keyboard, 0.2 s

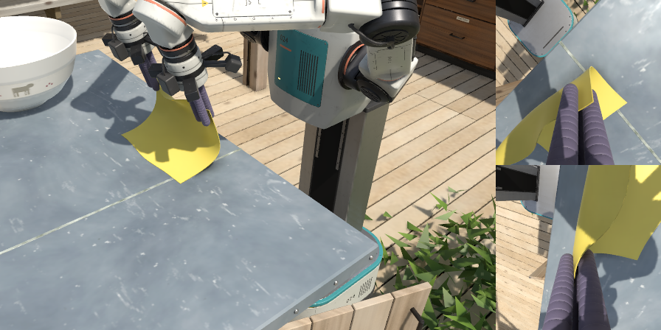R -194 498 1006, 24 95 20, 20 16 -97, 8. L -72 498 860, 24 95 20, 19 15 -97, 8. Camera 613, 2 58 81, 100 -3 0

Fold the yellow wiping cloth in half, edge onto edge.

R> a6 s3 i1 x8 L> a4 f1 s4 i1 x8
